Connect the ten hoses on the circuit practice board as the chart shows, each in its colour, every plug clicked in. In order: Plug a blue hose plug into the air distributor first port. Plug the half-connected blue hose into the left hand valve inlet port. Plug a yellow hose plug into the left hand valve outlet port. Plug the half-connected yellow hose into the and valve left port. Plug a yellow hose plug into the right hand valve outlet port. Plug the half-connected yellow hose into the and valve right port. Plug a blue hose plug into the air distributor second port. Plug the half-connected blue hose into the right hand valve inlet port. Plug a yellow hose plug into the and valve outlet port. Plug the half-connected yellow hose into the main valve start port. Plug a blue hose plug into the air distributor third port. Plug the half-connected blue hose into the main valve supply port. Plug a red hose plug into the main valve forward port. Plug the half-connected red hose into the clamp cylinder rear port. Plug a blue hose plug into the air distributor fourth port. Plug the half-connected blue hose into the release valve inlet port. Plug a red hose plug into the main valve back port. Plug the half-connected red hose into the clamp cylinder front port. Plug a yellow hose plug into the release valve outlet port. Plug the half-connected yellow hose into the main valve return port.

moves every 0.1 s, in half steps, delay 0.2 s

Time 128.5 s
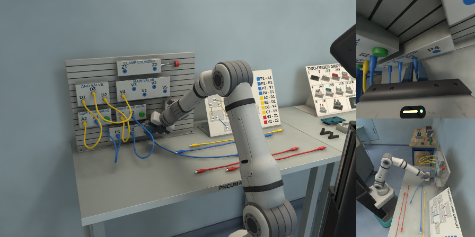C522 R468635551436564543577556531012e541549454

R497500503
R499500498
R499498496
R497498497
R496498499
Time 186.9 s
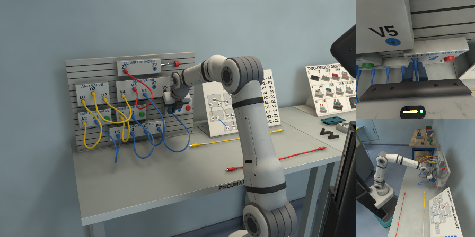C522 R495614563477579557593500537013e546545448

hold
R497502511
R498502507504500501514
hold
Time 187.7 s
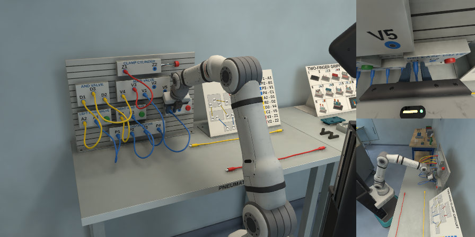C522 R495615564477578558593500537027e545545448

R501498498
R508486485500498500500
R517472472498492499500
R536468452495482497500
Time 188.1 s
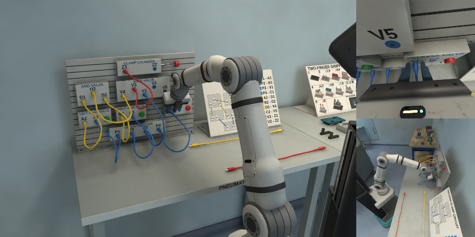C522 R495614563477578558593500537027e546544447

R554478435493470496500
R573496419490456493500
R585512411487446489500
R589524410488440489500
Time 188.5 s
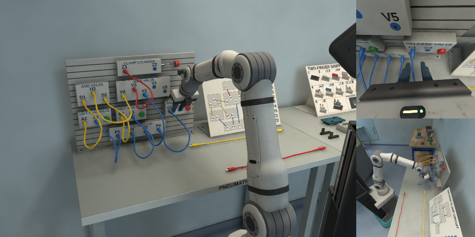C522 R504609552470581551586500552027e551540439

R589528410491438490500
R588530408493436491500
R588534408494434493500
R589538410494434493500
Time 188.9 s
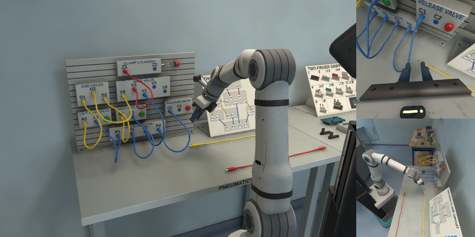C522 R522614533458586529556499583027e560537429

R588540413496434495500
R580538415496436495500
R573534419496440495500
R563530430497448497500
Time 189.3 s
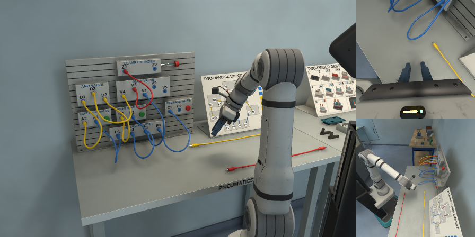C522 R541622514453588506511499599027e564536424

R556526442499456496500
R547522451499464496500
R537520461499470498500
R527516471499478498500
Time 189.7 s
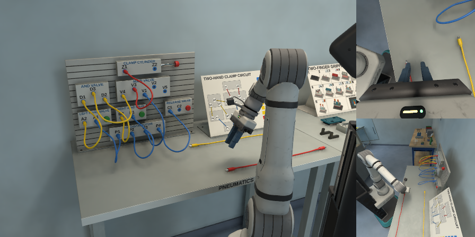C522 R554627500456589489476499597027e566536424

R520510482499486498500
R510504491498492499500
hold
hold
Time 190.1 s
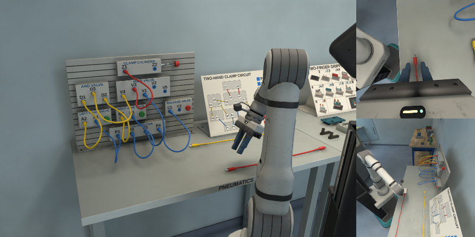C522 R559630495458589483462500593027e567536423

hold
R496516499498500507500
R493530498494502516500
R493538498490502524500
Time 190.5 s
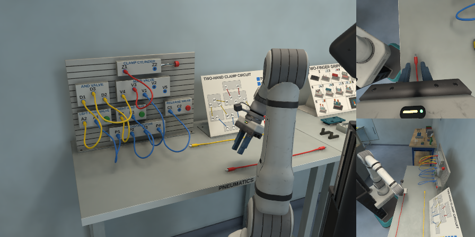C522 R559630495458589482461500592027e567536424

R493538498491502526500
R491542496493502521500
R488544495495502512500
R488540493497500505500
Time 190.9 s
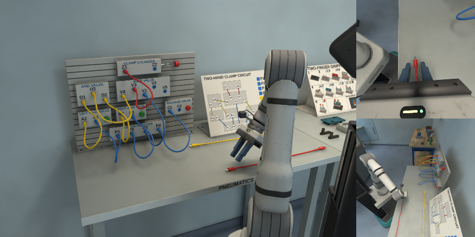C522 R557639494444580477463500593027e570538433

R491532496499500502500
R493522496
R495516497
R498508501
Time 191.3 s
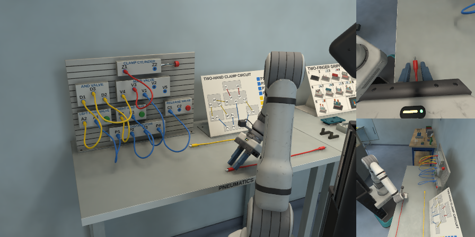C522 R555647493440576476463500593027e572540439

hold
hold
R500500500500500500473
hold
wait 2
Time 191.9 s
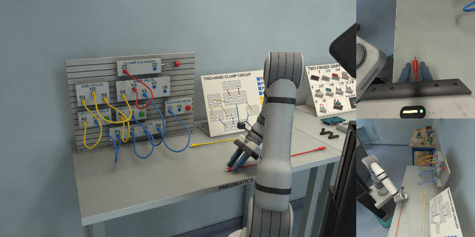C522 R554648493440577476463500593027e572540441

hold
hold
hold
hold
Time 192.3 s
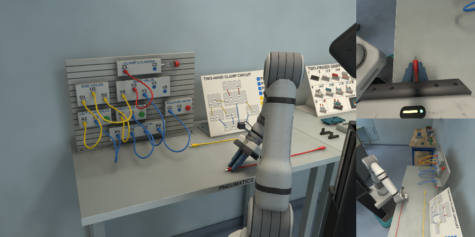C522 R554648493440577476463500593012e572541441

R494482502500502500500
R486462508501508498500
R471446521501520496500
R454436536501530496500
R435428548500542494500
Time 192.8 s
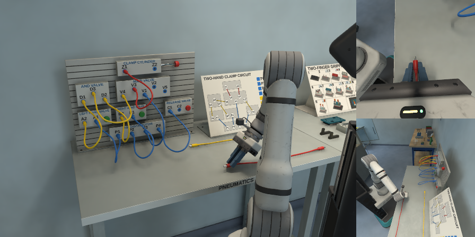C522 R551641495440578481470500595012e570539435

R422424553500552494500
R416422555501556496500
R414422556501558496500
R416424557501558496500
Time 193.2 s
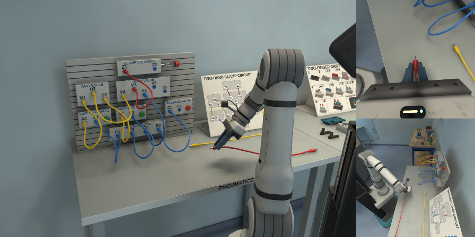C522 R538628504441581498499501600012e566536426

R416424557501558498500
R417424561500558500500
R417420561501558502500
R415422566503558503500
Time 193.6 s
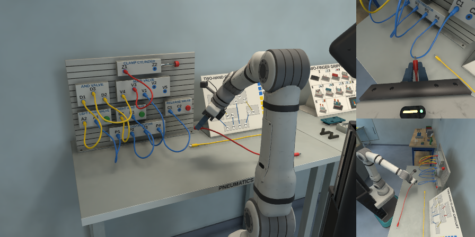C522 R518610518449582525545501589012e562535416

R413424566505556505500
R416432563505554505500
R422438555505550505500
R430448547507542504500
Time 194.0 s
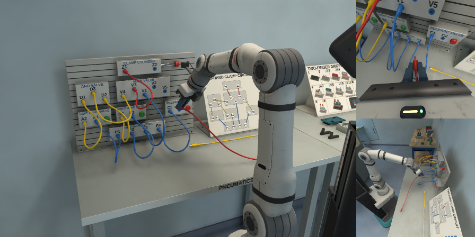C522 R502595530460581543574500568012e560535418

R439458540507534504500
R452470536505526505500
R464482533503520503500
R475492528502512501500
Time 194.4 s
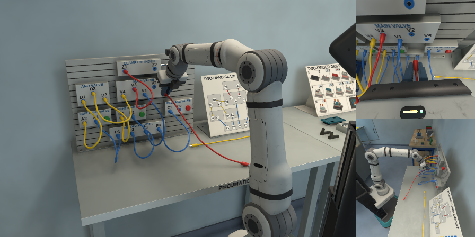C522 R488585540472578556590500544012e553537426

R483500521
R493502512
hold
R502498499500502500500
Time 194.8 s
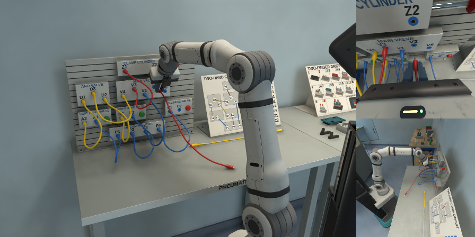C522 R483584545476577559593500537012e548539432

hold
R500500500500500500500
R499500502
R494500510
R491498519
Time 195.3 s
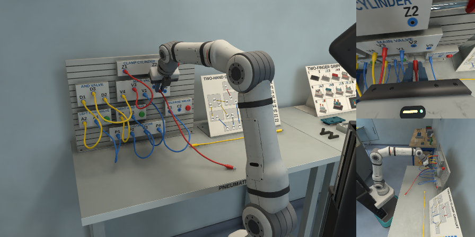C522 R483584545476577560593500537012e548539432

R491498526
R491498526
R491500521
R493500519
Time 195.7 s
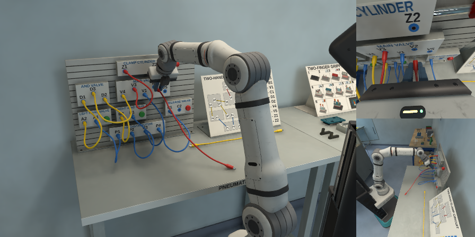C522 R481584549476577559593500537012e546540436

R494500516
R494500514
R494500510
R496500509
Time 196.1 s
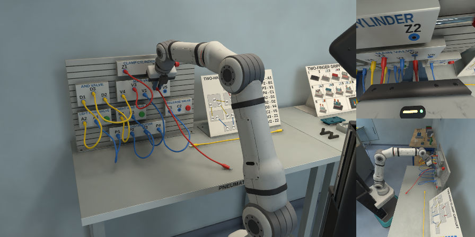C522 R480584553476577559593500537012e543542440

hold
R497500505
hold
hold
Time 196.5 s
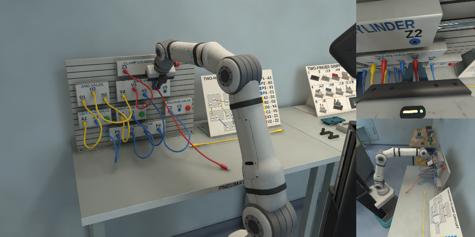C522 R479584555476577559593500537012e543543441

hold
hold
R497500505
R496500507
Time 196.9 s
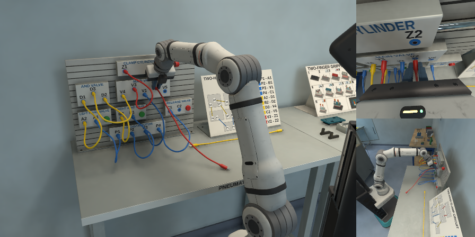C522 R479584555476577559593500537012e542543441

R495500512
R496502514
R494502516
R495502518
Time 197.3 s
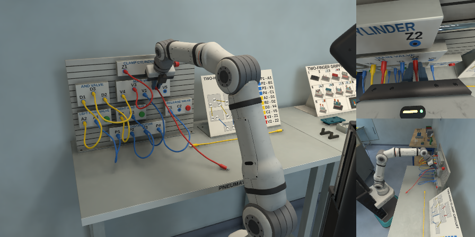C522 R479584555477577559593500537012e542543442

hold
hold
hold
R496502514504500501500
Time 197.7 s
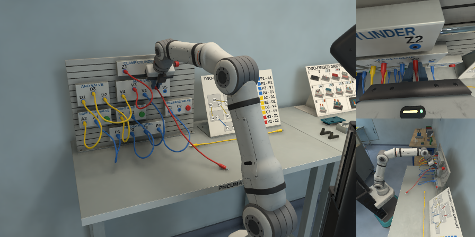C522 R478584556476578559593500537012e541544444

hold
hold
hold
R496502509
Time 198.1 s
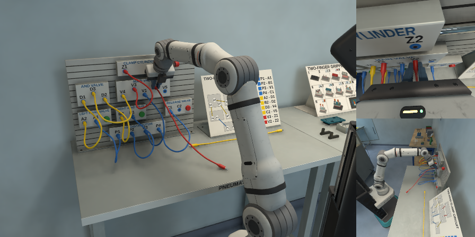C522 R478584556477577559593500537012e541544444

R497502505502500501515
hold
hold
hold
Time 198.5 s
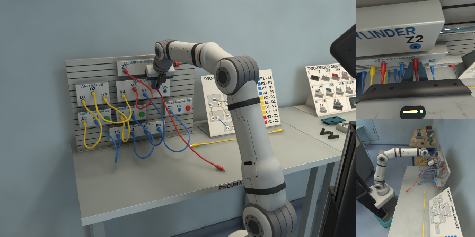C522 R478584556477577559593500537012e541544443

hold
hold
R501498498
R511486487500504500500
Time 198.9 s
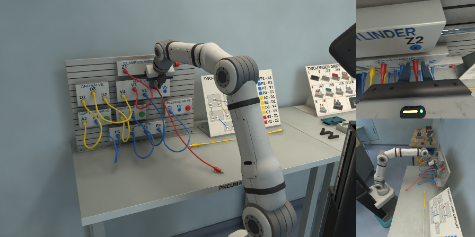C522 R478584557476577560593500537027e541544443

R523476473498510501500
R545478454496526499500
R566492440493542498500
R585516432489556499500
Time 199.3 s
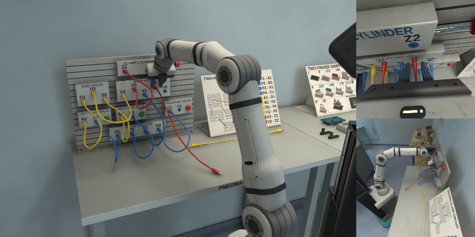C522 R480582554478577560594501534027e543542441

R593536432488566501500
R591550433488572501500
R585558432490572501500
R580564431490572501500
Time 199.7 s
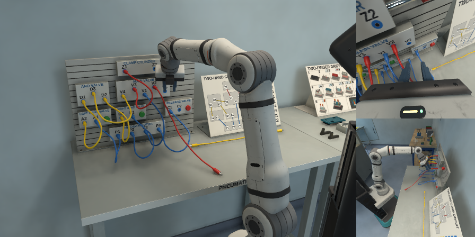C522 R497584541501581559600502497027e549538430

R575570433490572503500
R570576432493574504500
R568578433493574504500
R566578433493572504500
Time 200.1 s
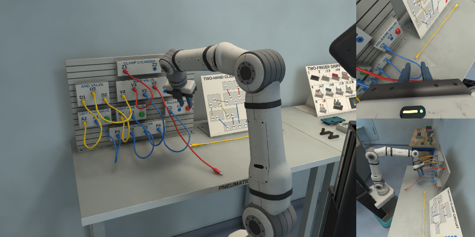C522 R513597527527585546585502447027e551537425

R565574436495572504500
R562570441495568504500
R556564447497564503500
R548554455497556503500
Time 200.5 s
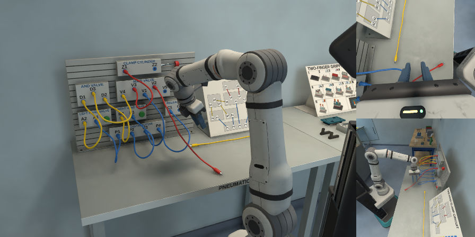C522 R528613513543587524546502411027e552537425

R539546460499548502500
R532538466499538502500
R527532470499530502500
R519522478501522502500
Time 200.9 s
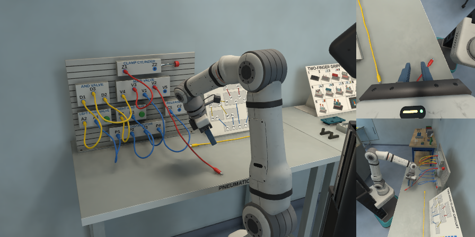C522 R538625503546589503506501400027e553537426

R513514486500516500500
hold
hold
R500500500500500500500
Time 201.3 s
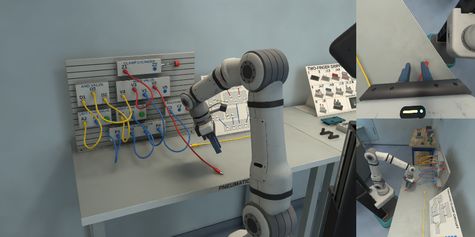C522 R543631498545589495488501401027e554537427

hold
hold
hold
hold
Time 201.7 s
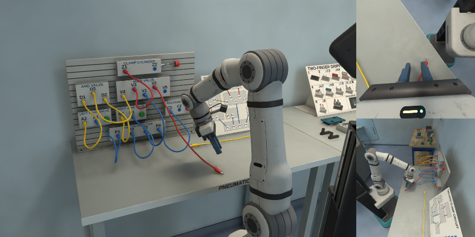C522 R543631498545589494487500401027e554537427

hold
R500506492501512504500
R498512484502524506500
R498520478503534510500
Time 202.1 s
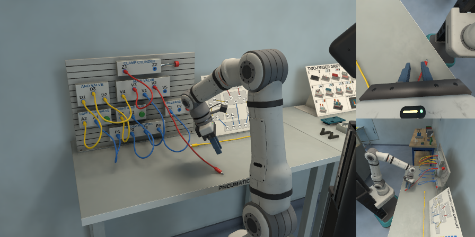C522 R543631498545589494486500401027e554537427

R495526476503542512500
R495522476503544512500
R494520479505542509500
R495522483504538507500
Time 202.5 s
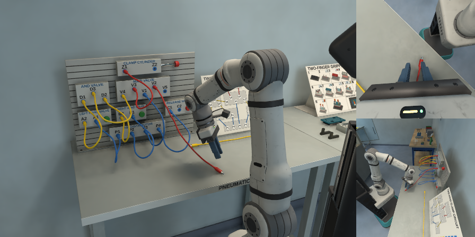C522 R542635494537592487464501407027e555537427

R496530487504532505500
R498538492501518504500
R499542498501508502500
R500534500
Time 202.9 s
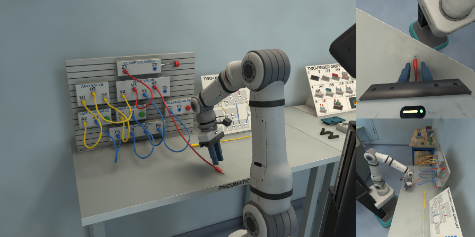C522 R541640490527594480440501420027e555537428

R500524500500500500473
hold
R500502500
R500500500
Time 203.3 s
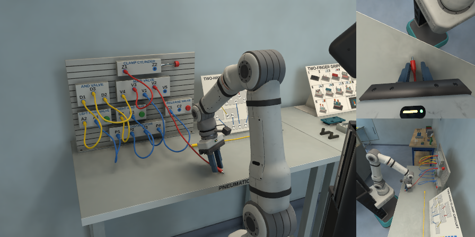C522 R541647490526594479437500422027e554538432

hold
hold
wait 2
R497482505502496499500
R492462515502488499500
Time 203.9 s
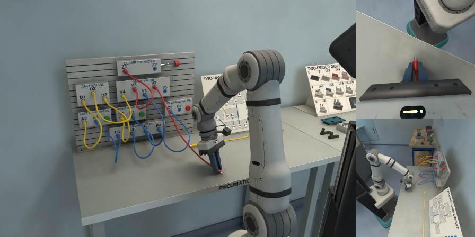C522 R541648490526594479437500422013e554538432

R482440530500476500500
R471430546499462498500
R464424556501452496500
R463424560501444496500
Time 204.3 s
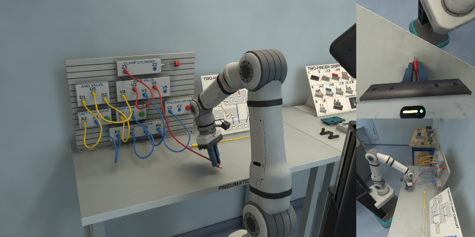C522 R539641493528595483445501417013e554537430

R463430560501440498500
R465436553503440497500
R471444544503440497500
R477450536503440497500
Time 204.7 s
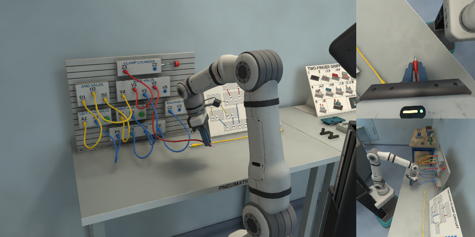C522 R532625505534594496481502402013e552538430

R483458528503442497500
R483462521503442495500
R482464518503440495500
R478464519503440497500
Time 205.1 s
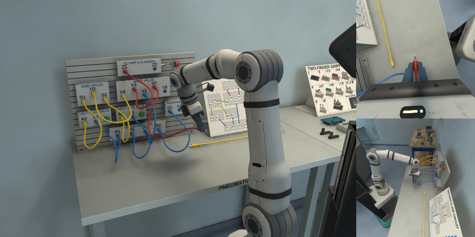C522 R526614513535593513525504403013e552537428

R473460522503440497500
R464452527503440495500
R455444531505442495500
R450436535505442496500
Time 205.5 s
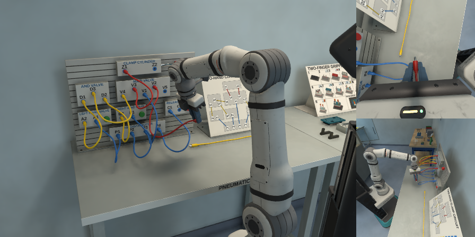C522 R521606517528591529564505423013e554536423

R442430539505440496500
R437424543507440494500
R431424544509440495500
R431426544510442497500
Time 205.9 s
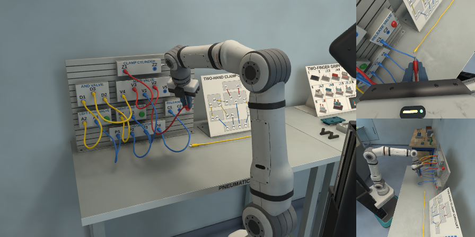C522 R511593525516589542591504458013e553536423

R439430542508444498500
R445434541508448498500
R452444536508454500500
R455452531508460500500
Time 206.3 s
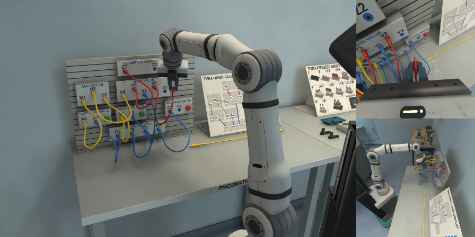C522 R497577534499586550600502499013e550538428

R461462530506468500500
R468472532504474501500
R479484529504484501500
R488494522502492501500
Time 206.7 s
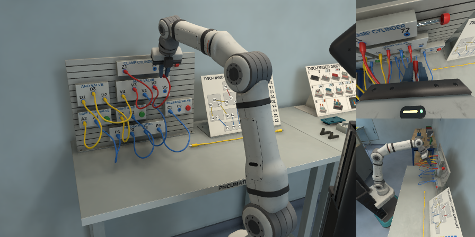C522 R487566541484584552596500529013e546540435

R493498512
hold
hold
hold
